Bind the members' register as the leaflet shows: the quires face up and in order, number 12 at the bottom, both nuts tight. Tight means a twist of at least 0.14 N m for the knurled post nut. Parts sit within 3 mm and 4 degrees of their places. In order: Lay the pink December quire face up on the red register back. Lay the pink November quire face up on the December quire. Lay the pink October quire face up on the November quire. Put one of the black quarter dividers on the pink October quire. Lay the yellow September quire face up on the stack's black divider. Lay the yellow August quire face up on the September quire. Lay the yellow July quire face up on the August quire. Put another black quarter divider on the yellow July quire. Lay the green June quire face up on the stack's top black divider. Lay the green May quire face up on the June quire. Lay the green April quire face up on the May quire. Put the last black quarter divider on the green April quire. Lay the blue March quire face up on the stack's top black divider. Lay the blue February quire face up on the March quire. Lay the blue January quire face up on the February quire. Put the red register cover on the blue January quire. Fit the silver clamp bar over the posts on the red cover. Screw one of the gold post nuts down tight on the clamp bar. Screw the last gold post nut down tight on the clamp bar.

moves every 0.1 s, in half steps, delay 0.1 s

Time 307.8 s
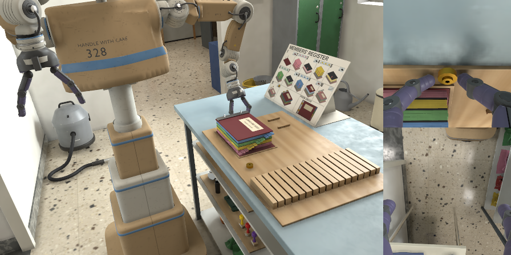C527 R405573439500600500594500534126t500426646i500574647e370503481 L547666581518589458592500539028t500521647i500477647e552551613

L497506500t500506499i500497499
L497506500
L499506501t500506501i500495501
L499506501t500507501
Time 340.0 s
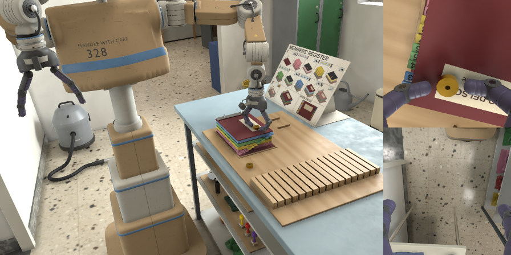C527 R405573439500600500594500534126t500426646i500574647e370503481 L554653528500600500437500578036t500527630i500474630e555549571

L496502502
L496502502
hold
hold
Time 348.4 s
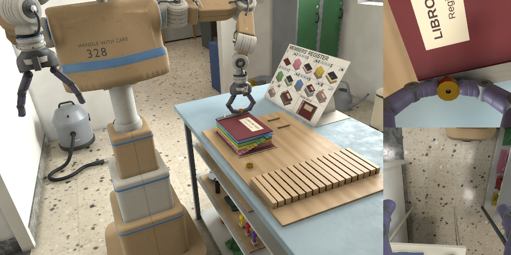C527 R405573439500600500594500534126t500426646i500574647e370503481 L544652565500600500401500486018t500519629i500484630e554548607

L497498500500498500500t500495498i500508497
L497498500500492500500t500499500i500501500
L496498502501468499500t500502500i500498500
L496498502501442499500t500504500i500497500
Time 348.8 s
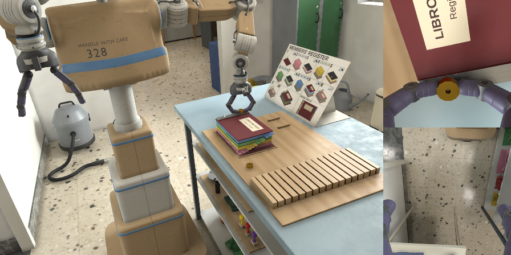C527 R405573439500600500594500534126t500426646i500574647e370503481 L544652565500600500402500480020t500519630i500483630e554548606

L496498502500414500500t500506501i500494500
L496498502500392500500t500504500i500494500
L496496502500382500500t500501500i500495500
L497496500500384500500i500498500
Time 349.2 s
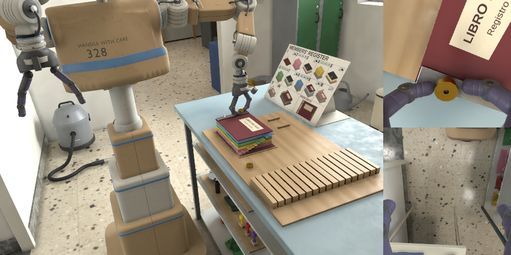C527 R405573439500600500594500534126t500426646i500574647e370503481 L544652565500600500435500424031t500525630i500477630e554548606

L497498503500382500500i500501500
L499498501500380500500i500501500
L499496501501380499500
L497496503501380499500
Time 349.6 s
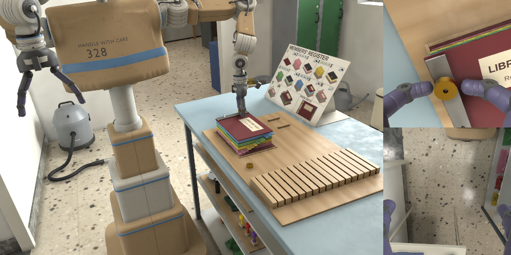C527 R405573439500600500594500534126t500426646i500574647e370503481 L544652565500600500526500404031t500524630i500477630e554548606

L496496502500382500500
L497496500500384500500
L499498501500382500500
L499498501500378500500
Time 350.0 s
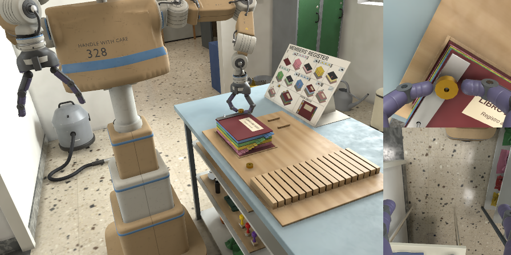C527 R405573439500600500594500534126t500426646i500574647e370503481 L544652565500600500585500448031t500524630i500477630e554548606

L497496500500382500500
L496496502500384500500
L496496502500382500500
L499496501500382500500
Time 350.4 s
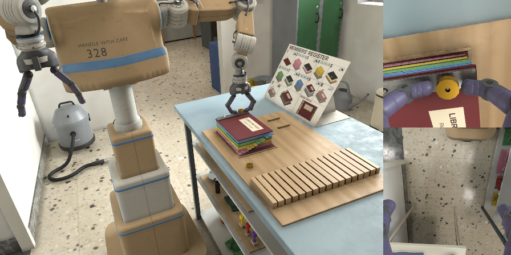C527 R405573439500600500594500534126t500426646i500574647e370503481 L544652565500600500595500532031t500524630i500477630e554548606

L499496501500382500500
L499498501500382500500
L497498500500382500500
L496496502500384500500
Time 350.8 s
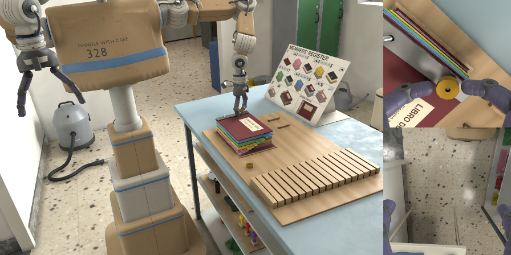C527 R405573439500600500594500534126t500426646i500574647e370503481 L544652565500600500537500593031t500524630i500477630e554548606

L496496502500382500500
L499496501500380500500
L499496501500380500500
L499496501500384500500
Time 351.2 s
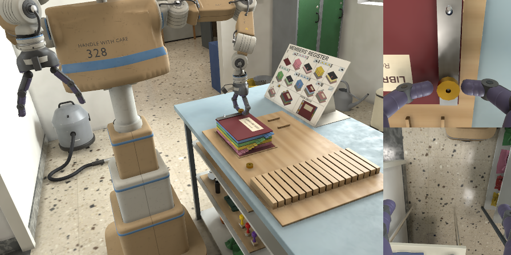C527 R405573439500600500594500534126t500426646i500574647e370503481 L544652565500600500453500588031t500524630i500477630e554548606

L497498500500400500500
L497498500499418499500
L496496502499454499500
L497496503500482500500
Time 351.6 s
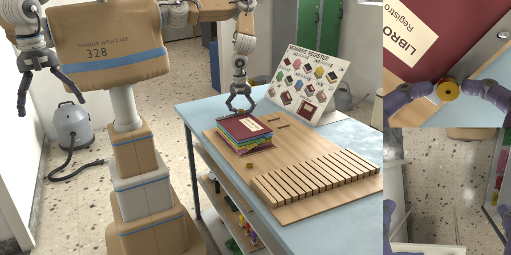C527 R405573439500600500594500534126t500426646i500574647e370503481 L544652565500600500408500540031t500524630i500477630e554548606

hold
hold
Lt500496500i500505500
hold
L497496503500502500500t500496500
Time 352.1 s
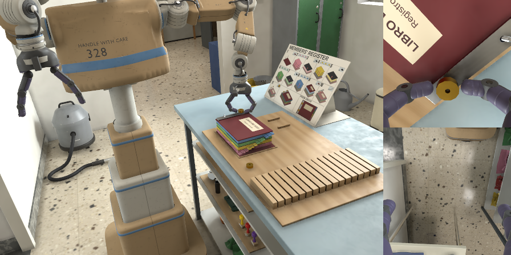C527 R405573439500600500594500534126t500426646i500574647e370503481 L544652565500600500407500537029t500523630i500477630e554548606

L497496503500504500500t500497500i500505500
L497498503500514500500t500502500i500505500
L497498503499532499500t500501499i500502499
L497498503500564500500t500496498i500507496
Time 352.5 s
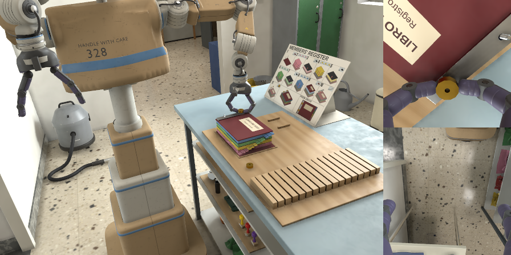C527 R405573439500600500594500534126t500426646i500574647e370503481 L544652565500600500409500541022t500520630i500482631e554548606

L496496502500594500500t500492496i500512493
L494496500500612500500t500492496i500514492
L496496502500612500500t500492496i500515492
L496496502500614500500t500492497i500515493
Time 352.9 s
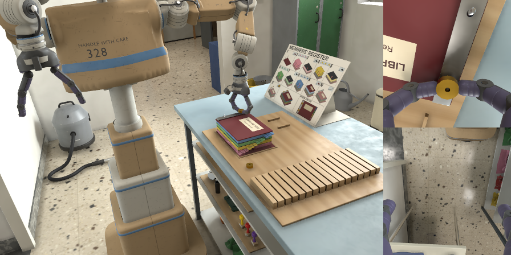C527 R406573439500600500594500534126t500426646i500574647e370503481 L544652565500600500448500585019t500519629i500483630e554548607

L496496502500612500500
L496496502500614500500
L497496503499614499500t500492496
L497496503499612499500
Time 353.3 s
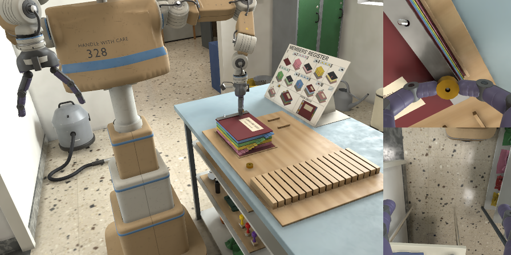C527 R405573439500600500594500534126t500426646i500574647e370503481 L544652565500600500528500596018t500518629i500484630e554548606

L497496503500612500500
L497496503501614499500
L497496503501612499500
L497496503500614500500
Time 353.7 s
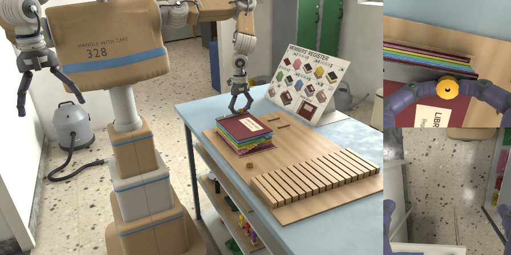C527 R405573439500600500594500534126t500426646i500574647e370503481 L544652565500600500589500545018t500518629i500484630e554548607

L499496501500612500500
L499496501499612499500
L499496501499612499500
L499496501499614499500
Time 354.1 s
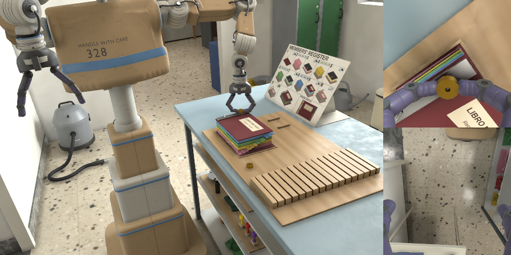C527 R405573439500600500594500534126t500426646i500574647e370503481 L544652565500600500594500465018t500518629i500484630e554548606

L499496501500614500500
L499496501500612500500
L500496500500612500500
L500496500500614500500
